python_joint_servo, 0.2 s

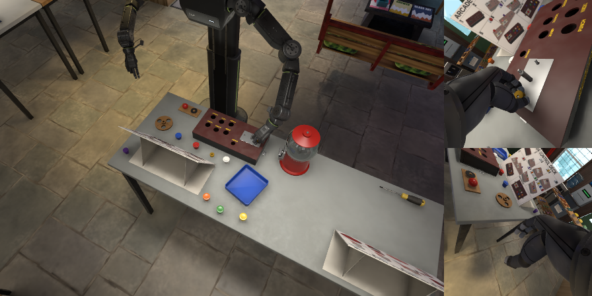R joints -12 63 -12 115 66 -45 -18, 396 -299 953, 0 0 -100, 76 65 0, 50, tips 13 8 104, 20 71 106, 5 71 105, -8 34 56, -18 33 50. L joints 15 66 -41 62 120 -39 -73, 436 503 874, -1 1 -100, -85 52 1, 14, tips 20 -28 103, 20 -53 105, 5 -56 104, -8 -34 49, -18 -34 44. Torso joints 879. Base. Camera 1252 720 2090, -47 -25 -84, -48 88 0
right.servo_j([-0.218, 1.105, -0.201, 2.010, 1.152, -0.782, -0.306])
right.gripper.move(0.050)
right.move_thumb(0.013, 0.008, 0.104)
right.move_index(0.020, 0.071, 0.106)
right.move_middle(0.005, 0.071, 0.105)
right.move_ring(-0.008, 0.034, 0.056)
right.move_little(-0.018, 0.033, 0.050)
left.servo_j([0.258, 1.151, -0.709, 1.090, 2.091, -0.673, -1.271])
left.gripper.move(0.014)
left.move_thumb(0.020, -0.028, 0.103)
left.move_index(0.020, -0.053, 0.105)
left.move_middle(0.005, -0.056, 0.104)
left.move_ring(-0.008, -0.034, 0.049)
left.move_little(-0.018, -0.034, 0.044)
torso.move(0.879)
base.move(0.000, 0.000, 0.000)

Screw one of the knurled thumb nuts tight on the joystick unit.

right.servo_j([-0.215, 1.104, -0.203, 2.009, 1.151, -0.784, -0.305])
right.move_thumb(0.013, 0.007, 0.105)
right.move_middle(0.005, 0.070, 0.105)
left.servo_j([0.441, 1.010, -0.676, 0.773, 2.055, -1.092, -1.728])
left.gripper.move(0.001)
left.move_thumb(0.008, -0.038, 0.099)
left.move_index(0.018, -0.048, 0.104)
left.move_middle(0.005, -0.051, 0.102)
left.move_ring(-0.008, -0.035, 0.047)
left.move_little(-0.018, -0.035, 0.043)
